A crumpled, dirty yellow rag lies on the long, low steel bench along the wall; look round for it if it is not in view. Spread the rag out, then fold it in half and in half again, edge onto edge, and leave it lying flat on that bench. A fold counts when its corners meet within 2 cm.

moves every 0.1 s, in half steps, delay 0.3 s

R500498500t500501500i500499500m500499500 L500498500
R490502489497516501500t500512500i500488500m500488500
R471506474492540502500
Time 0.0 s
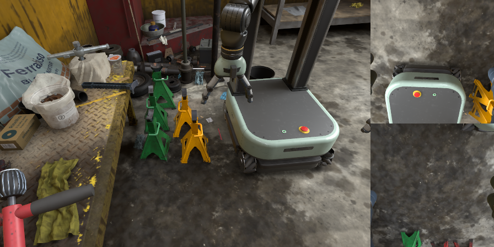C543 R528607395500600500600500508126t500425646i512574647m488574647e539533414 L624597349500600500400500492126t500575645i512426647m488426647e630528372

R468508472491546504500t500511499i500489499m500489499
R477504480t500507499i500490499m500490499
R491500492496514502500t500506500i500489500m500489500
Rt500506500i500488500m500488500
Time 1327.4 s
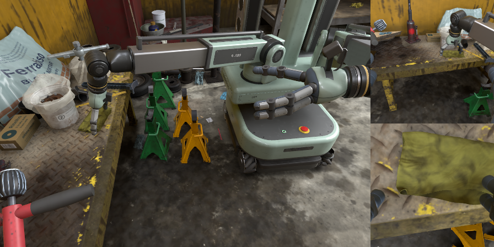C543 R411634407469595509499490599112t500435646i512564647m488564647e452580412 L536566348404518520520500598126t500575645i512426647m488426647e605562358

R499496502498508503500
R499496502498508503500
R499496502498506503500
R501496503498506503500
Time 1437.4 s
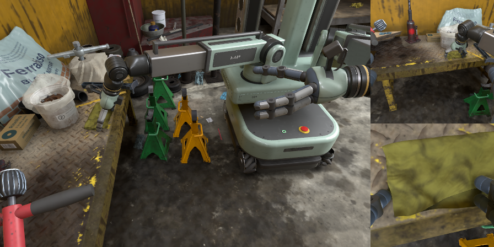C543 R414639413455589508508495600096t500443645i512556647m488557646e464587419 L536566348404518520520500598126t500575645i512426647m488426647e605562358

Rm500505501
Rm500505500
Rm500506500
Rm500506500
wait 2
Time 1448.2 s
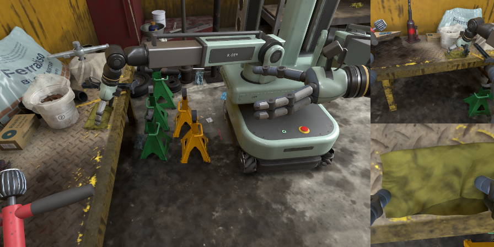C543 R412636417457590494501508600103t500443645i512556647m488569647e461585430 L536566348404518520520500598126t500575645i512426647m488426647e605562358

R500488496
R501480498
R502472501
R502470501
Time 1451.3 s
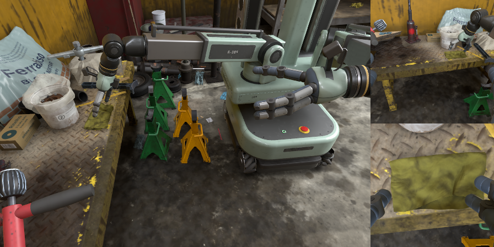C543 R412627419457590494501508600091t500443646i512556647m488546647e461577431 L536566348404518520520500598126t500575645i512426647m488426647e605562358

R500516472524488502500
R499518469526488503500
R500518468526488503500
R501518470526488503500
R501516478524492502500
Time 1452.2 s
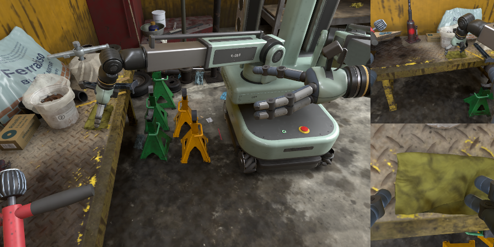C543 R411632412455589509491485599091t500443646i512556647m488546647e461582417 L536566348404518520520500598126t500575645i512426647m488426647e605562358

R503504506
R501500510
R503498511
R502498513
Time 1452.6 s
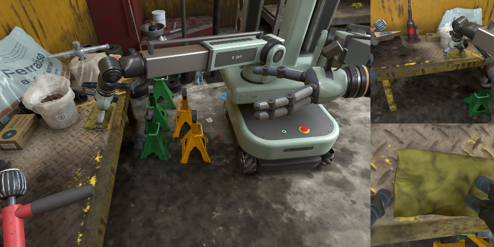C543 R411635411455588517490476597091t500443646i512556647m488546647e461585412 L536566348404518520520500598126t500575645i512426647m488426647e605562358

R503498511
R500500507
R501502503
R500504500
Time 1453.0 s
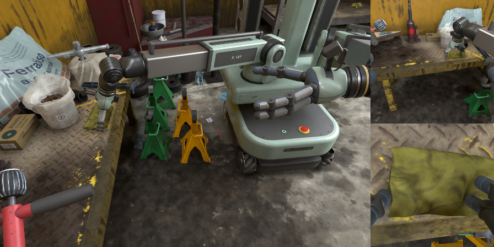C543 R411635413455587518490475596091t500443646i512556647m488546647e461585414 L536566348404518520520500598126t500575645i512426647m488426647e605562358

R500504500
R502506501497502501500
R501508503493502500500
R501510503488500500500
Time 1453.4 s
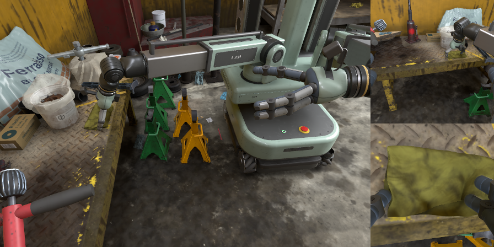C543 R411636414455587517490476596091t500443645i512556647m488546647e461585415 L536566348404518520520500598126t500575645i512426647m488426647e605562358

R501510503487500499500t500499500
R500510504487500499500
R501508503488500500500
hold
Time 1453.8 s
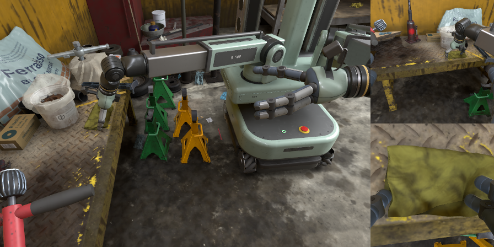C543 R412636414455588514491480597090t500444645i512556647m488546647e462586416 L536566348404518520520500598126t500575645i512426647m488426647e605562358

R500504500
R500502500500500500500
hold
hold
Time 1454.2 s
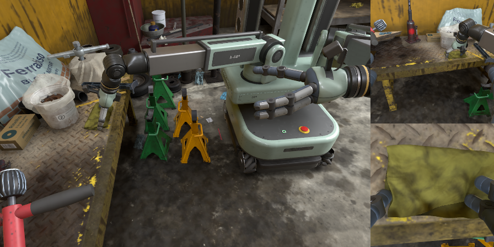C543 R412637414455589507490487599090t500444645i512556647m488546647e462586420 L536566348404518520520500598126t500575645i512426647m488426647e605562358

Rm500511500
Rm500512500
Rm500512500
Rm500509500
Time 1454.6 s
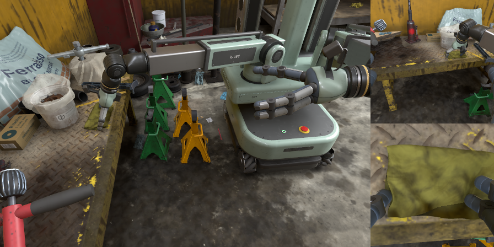C543 R412638414455589506490488599090t500444645i512556647m488546647e462586421 L536566348404518520520500598126t500575645i512426647m488426647e605562358

Rm500508500
Rm500507500
hold
hold
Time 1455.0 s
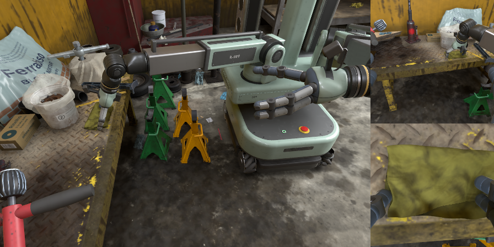C543 R412638414455589506490488599097t500444645i512556647m488560647e462586421 L536566348404518520520500598126t500575645i512426647m488426647e605562358

hold
R501500498507500500500
R501498498512500500500
R500496496516500500500
R502494497516502500500
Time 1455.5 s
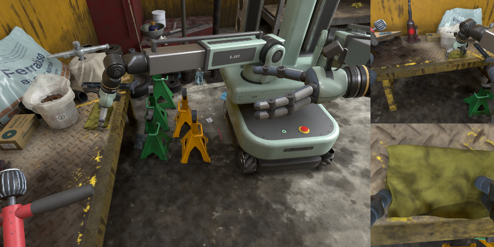C543 R412638414455589506490488599100t500444645i512556647m488566647e462586421 L536566348404518520520500598126t500575645i512426647m488426647e605562358

R504498498513506501500
R505500499507512500500
R507502500504516500500
R507504500503518499500
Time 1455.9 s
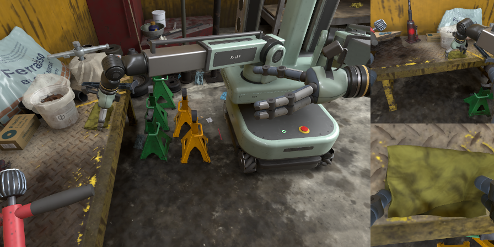C543 R412637414455588513491481598100t500443645i512556647m488566647e462586418 L536566348404518520520500598126t500575645i512426647m488426647e605562358

R507504500500518500500
R507504500500518500500
hold
hold
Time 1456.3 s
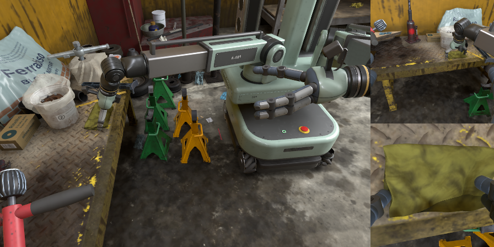C543 R413636414456588518499480598101t500443645i512556647m488566647e462586415 L536566348404518520520500598126t500575645i512426647m488426647e605562358

hold
hold
Rm500495500
Rm500493500
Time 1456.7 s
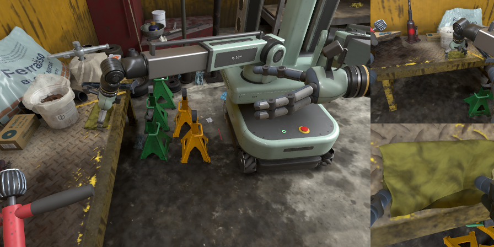C543 R414637414457588520505481598101t500443645i512556647m488566647e462586414 L536566348404518520520500598126t500575645i512426647m488426647e605562358

Rm500493500
Rm500493500
Rm500493499
hold
hold
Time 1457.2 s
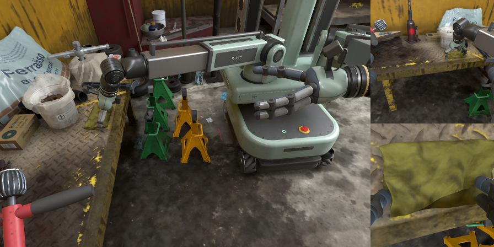C543 R414636414457588519505481598097t500443645i512556647m488559647e462586414 L536566348404518520520500598126t500575645i512426647m488426647e605562358

Rm500499500
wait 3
R502504501498502499500
R502506501495502501500
R501508503492502502500
R501508503490500501500
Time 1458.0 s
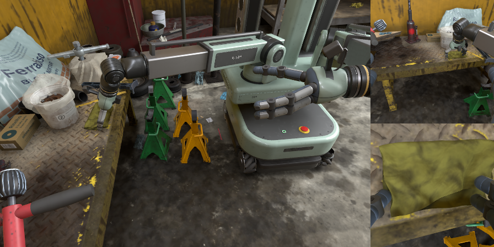C543 R414637414457588520505481598094t500443645i512556647m488553646e462586414 L536566348404518520520500598126t500575645i512426647m488426647e605562358

R501508503490500501500
R502508504490500501500
R502508504490500501500
R502508504492500502500
